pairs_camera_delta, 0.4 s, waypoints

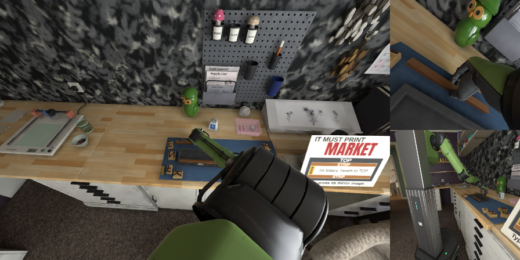R -2 78 948, 0 64 77, 4 -77 64, 13, tips 15 29 125, 24 57 125, 6 57 126, -10 41 58. Base. Head -48 50. Camera 1544, 0 -64 -77

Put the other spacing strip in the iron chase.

position x=+0 y=-17 z=-21 rotation rx=-0.1 ry=-0.1 rz=+0.1 grip=-13 thumb thumb_x=+1 thumb_y=+15 thumb_z=-4 index index_x=-2 index_y=-6 index_z=-2 middle middle_x=-1 middle_y=-8 middle_z=-3 ring ring_x=+0 ring_y=+1 ring_z=-1 | base forward=+0 left=+0 turn_left=+0.0
